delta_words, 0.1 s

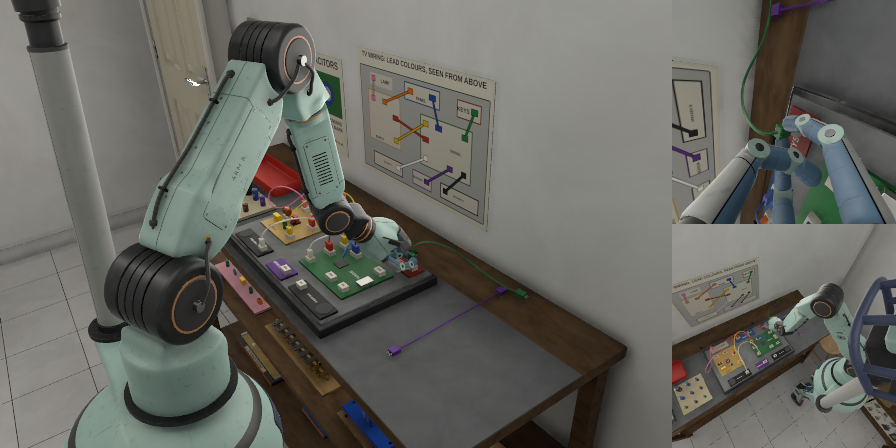R 109 686 1055, 63 69 35, -72 69 -8, 21, tips 0 28 102, 13 0 146, -13 5 147. Base. Camera 758, -4 49 87, 100 8 0

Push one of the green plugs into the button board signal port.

R down 3 away 1 close 15t500500500i487500495m512498495 B500500500
